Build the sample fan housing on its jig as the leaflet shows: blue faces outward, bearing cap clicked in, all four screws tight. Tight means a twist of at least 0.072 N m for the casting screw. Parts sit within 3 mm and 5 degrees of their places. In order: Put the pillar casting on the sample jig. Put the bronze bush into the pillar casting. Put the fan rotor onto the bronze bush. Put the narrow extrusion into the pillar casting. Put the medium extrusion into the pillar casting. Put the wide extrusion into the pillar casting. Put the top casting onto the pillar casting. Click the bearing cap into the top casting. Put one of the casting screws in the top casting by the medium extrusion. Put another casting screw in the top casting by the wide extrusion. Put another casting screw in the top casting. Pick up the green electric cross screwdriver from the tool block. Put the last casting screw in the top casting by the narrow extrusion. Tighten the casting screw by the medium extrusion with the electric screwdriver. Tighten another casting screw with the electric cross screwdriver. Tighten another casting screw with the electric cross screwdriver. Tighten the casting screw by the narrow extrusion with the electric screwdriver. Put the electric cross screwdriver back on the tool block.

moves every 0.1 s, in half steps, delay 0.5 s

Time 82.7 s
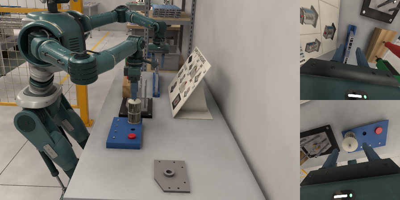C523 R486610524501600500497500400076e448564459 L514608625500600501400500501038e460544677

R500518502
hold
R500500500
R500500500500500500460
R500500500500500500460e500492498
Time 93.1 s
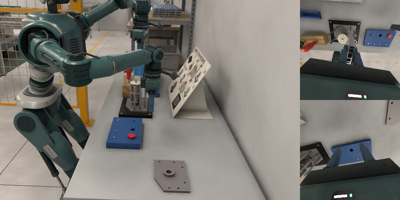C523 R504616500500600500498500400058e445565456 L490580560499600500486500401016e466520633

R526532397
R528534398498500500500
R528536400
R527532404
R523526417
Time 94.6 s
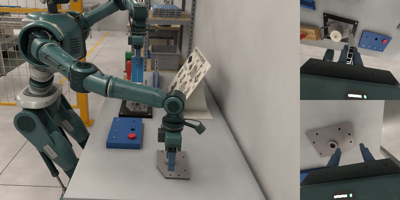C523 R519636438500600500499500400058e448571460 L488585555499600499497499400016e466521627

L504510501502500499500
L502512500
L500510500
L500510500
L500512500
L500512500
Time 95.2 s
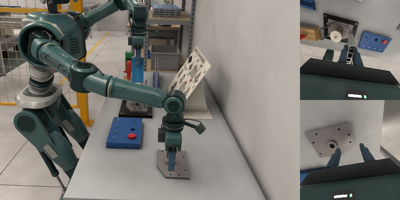C523 R519636439500600500499500400058e448571460 L489586555500600500498500400016e466522627

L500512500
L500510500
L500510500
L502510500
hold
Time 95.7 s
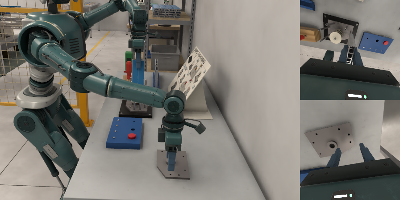C523 R519636439500600500499500400058e448571460 L489589555500600501498501400016e467522626

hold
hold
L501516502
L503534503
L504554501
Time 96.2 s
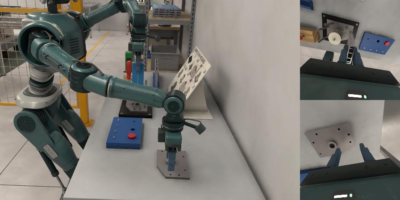C523 R519636439500600500499500400058e448571460 L489592555500600500498500400016e468524626

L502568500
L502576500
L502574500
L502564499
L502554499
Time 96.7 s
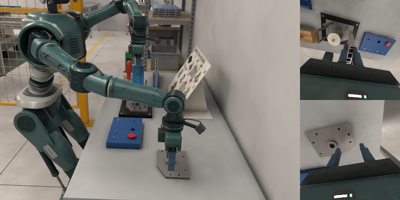C523 R519636439500600500499500400058e448571460 L489597556500600500498500400016e469527626

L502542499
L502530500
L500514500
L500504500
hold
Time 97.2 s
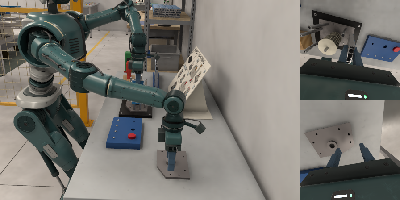C523 R519636439500600500499500400058e448571460 L489616555500600501498501400016e472535623

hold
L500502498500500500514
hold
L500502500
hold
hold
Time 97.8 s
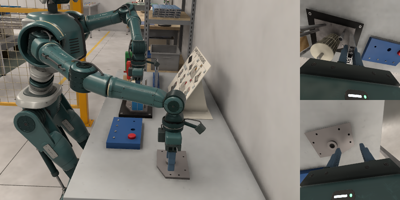C523 R519636439500600500499500400058e448571460 L489621555500600501498501400016e473537623

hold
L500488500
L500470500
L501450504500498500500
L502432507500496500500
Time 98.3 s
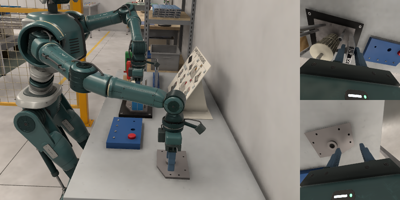C523 R519636439500600500499500400058e448571460 L489621555500600501498501400030e473538623

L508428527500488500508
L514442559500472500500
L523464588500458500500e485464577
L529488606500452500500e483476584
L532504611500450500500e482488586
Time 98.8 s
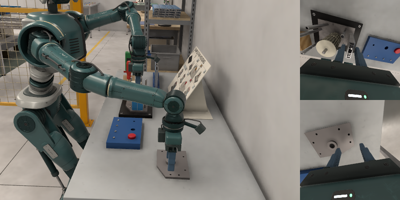C523 R519636439500600500499500400058e448571460 L489613556500600501499501400030e472535624

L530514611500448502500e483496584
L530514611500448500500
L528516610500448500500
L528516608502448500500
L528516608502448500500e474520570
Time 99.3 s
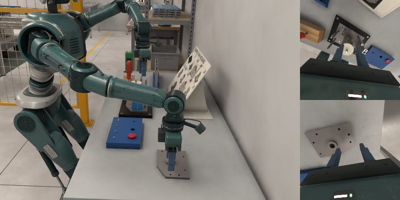C523 R519636439500600500499500400058e448571460 L495603579501600500535500406038e467525645

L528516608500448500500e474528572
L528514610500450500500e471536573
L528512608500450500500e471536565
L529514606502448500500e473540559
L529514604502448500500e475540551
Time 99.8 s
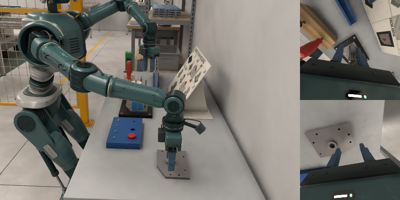C523 R519636439500600500499500400058e448571460 L502607605500600500572500430038e462526661

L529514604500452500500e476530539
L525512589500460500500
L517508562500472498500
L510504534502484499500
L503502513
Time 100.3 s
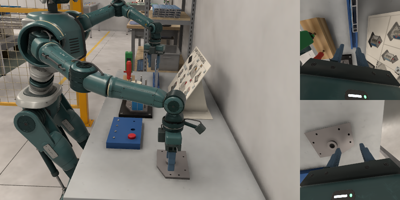C523 R519636438500600500499500400058e448571460 L509611634500600500596500471038e454535680

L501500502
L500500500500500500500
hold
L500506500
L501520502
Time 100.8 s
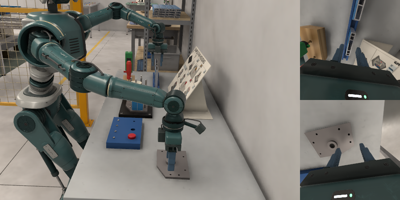C523 R519636439500600500499500400058e448571460 L514613652500600500600500499038e450540686

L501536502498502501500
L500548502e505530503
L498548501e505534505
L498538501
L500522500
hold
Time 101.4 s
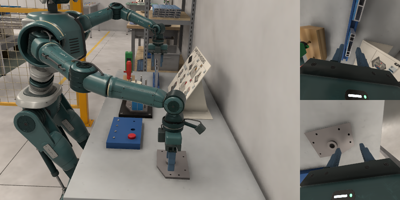C523 R519636439500600500499500400058e448571460 L514615652500600500600500499038e450541686

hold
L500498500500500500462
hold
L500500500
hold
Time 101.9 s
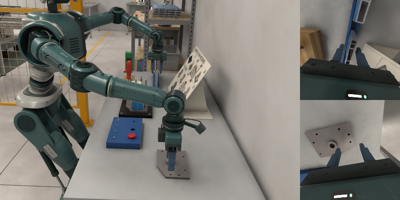C523 R519636439500600500499500400058e448571460 L514625653500600499600500498038e451547687

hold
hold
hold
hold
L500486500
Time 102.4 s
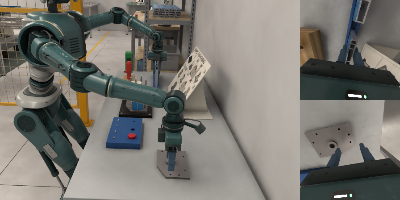C523 R519636439500600500499500400058e448571460 L514625652500600499600500498016e451547687

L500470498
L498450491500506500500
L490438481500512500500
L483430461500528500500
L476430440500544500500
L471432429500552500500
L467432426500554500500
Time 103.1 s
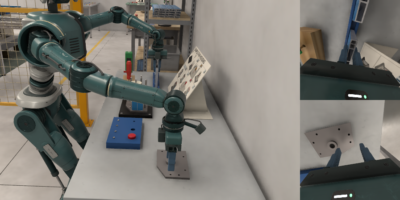C523 R519636439500600500499500400058e448571460 L514621652500600499600500498016e451546687

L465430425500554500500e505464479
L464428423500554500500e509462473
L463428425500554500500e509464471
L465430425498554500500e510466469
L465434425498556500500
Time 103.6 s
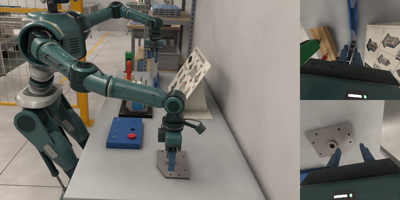C523 R519636439500600500499500400058e448571460 L508603639500600500593500464016e450539686

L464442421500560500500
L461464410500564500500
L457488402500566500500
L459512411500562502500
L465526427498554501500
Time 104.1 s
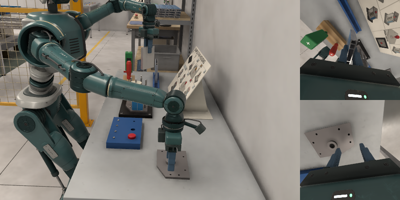C523 R519636439500600500499500400058e448571460 L498583616500600499560499420016e453528677

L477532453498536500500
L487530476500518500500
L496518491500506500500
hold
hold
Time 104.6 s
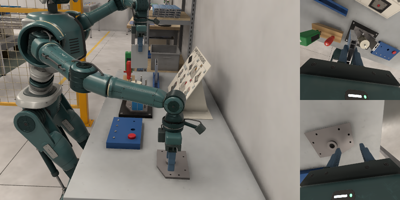C523 R519636438500600500499500400058e448571460 L488580595499600500511500401016e459525666

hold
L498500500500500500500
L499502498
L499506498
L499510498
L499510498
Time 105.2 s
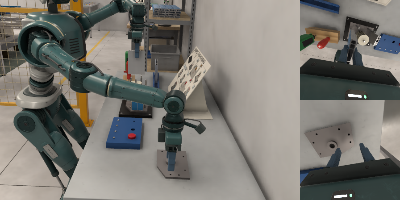C523 R519636439500600500499500400058e448571460 L486585590500600500498500400016e463528662

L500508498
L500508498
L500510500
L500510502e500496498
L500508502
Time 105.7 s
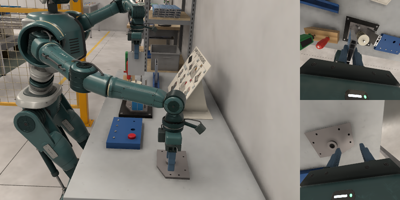C523 R519636439500600500499500400058e448571460 L485587589500600500498500400016e463528661

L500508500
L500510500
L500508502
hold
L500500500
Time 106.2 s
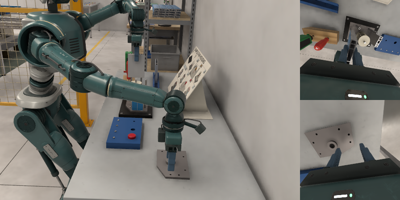C523 R519636439500600500499500400058e448571460 L486590589500600500498500400016e464528661

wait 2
L500514500
L500532502
L500552500
L500566500
L498574500
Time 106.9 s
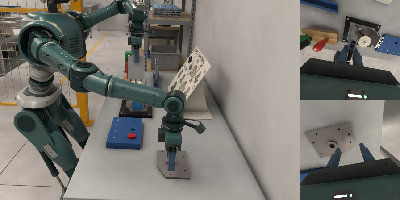C523 R519636439500600500499500400058e448571460 L486592590500600500498500400016e464529661

L498572500
L498562500
L498552500
L500540500
L500528500
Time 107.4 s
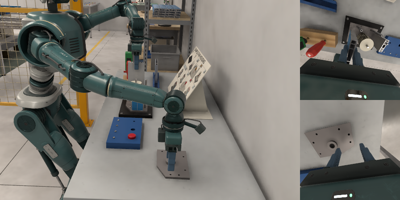C523 R519636439500600500499500400058e448571460 L486602590500600500498500400016e466534661

L500512500
L500502500
hold
hold
L500500500500500500515
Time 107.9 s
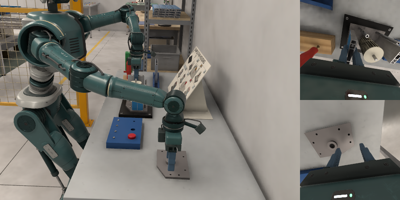C523 R519636439500600500499500400058e448571460 L486619590500600500498500400016e469542660

hold
hold
hold
hold
hold
L500492500
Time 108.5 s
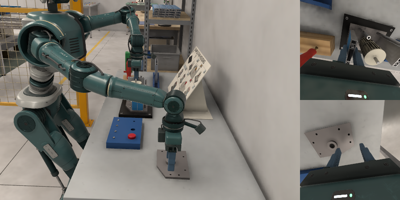C523 R519636439500600500499500400058e448571460 L486620589499600500498500400028e469543659

L500474500
L501452502500498500500e489470503
L500432506500496500500
L505430528500488500507
L516442558500474500500
L526466585500464500500
L530490602502458500500
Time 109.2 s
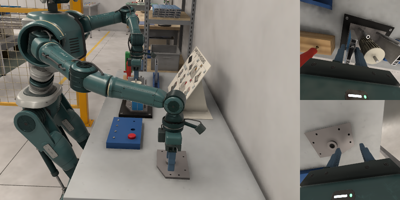C523 R519636439500600500499500400058e448571460 L486618590500600500498500400031e469542660

L530506609502454500500
L530512609500454500500
L531514607500454500500e454514559
L531514607500452500500e457512549
L533512605500454500500e460514543
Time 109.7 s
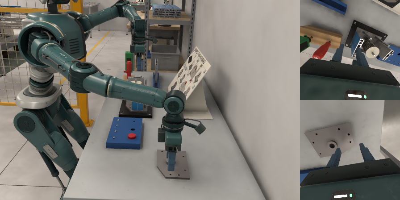C523 R519636439500600500499500400058e448571460 L489603601500600499515499401038e461535670

L533512605502454500500e462518536
L531514605502454500500e465518530
L531512605500454500500e468518527
L531510607500454500500e474512522
L528512608502454500500
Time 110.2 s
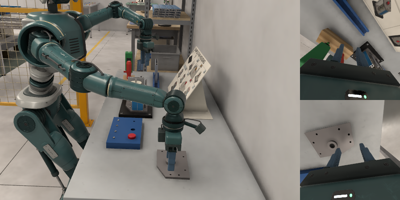C523 R519636439500600500499500400058e448571460 L498606633500600499559499419038e447540689

L529512606502454499500
L531510607502454499500
L532510603502456500500
L529510596500458500500
L523512578500466498500
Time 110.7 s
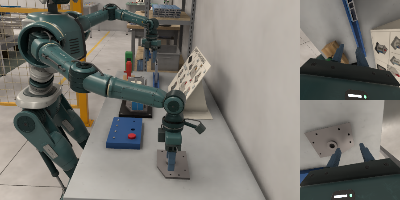C523 R519636439500600500499500400058e448571460 L505609658500600499585500448038e440543695

L515508553500476498500
L509506529502486500500
hold
hold
L500500500
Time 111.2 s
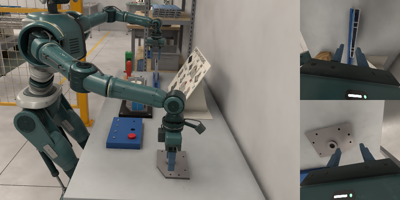C523 R519636439500600500499500400058e448571460 L513612686499600499599500487038e439547696

hold
L500506502
L499518504
L499532504500502498500
L501542504e504508499
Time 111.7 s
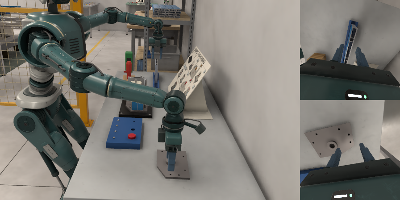C523 R519636439500600500499500400058e448571460 L515613694500600500600500499038e440548696

L501542504
L500534502
L500522502
hold
L500502500
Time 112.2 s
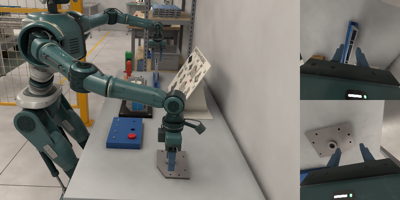C523 R519636439500600500499500400058e448571460 L515618695501600500600499498038e440549696

hold
L500500500500500500462
hold
hold
hold
